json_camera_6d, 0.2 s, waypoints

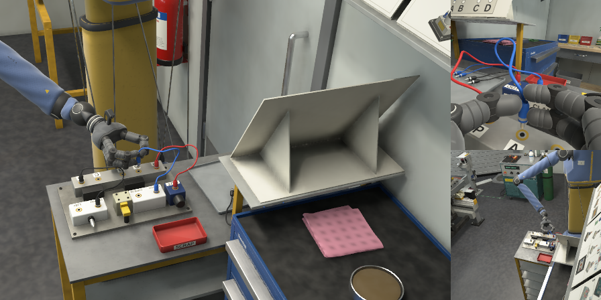R -252 24 1718, 73 52 -45, -67 39 -64, 3, tips 0 -16 158, 15 6 160, -15 12 160. Base. Camera 1116, 6 -82 -57
{"arm": {"position": [-0.252, 0.024, 1.718], "rotation": [0.156, -0.763, -0.627, -0.668, 0.386, -0.636], "gripper": 0.003, "thumb": [0.000, -0.016, 0.158], "index": [0.015, 0.006, 0.160], "middle": [-0.015, 0.012, 0.160]}, "base": [0.000, 0.000, 0.000]}

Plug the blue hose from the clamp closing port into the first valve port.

{"arm": {"position": [-0.255, 0.026, 1.721], "rotation": [0.155, -0.763, -0.627, -0.668, 0.387, -0.636], "gripper": 0.000, "thumb": [0.000, -0.013, 0.157], "index": [0.015, 0.004, 0.158], "middle": [-0.015, 0.009, 0.158]}, "base": [0.000, 0.000, 0.000]}
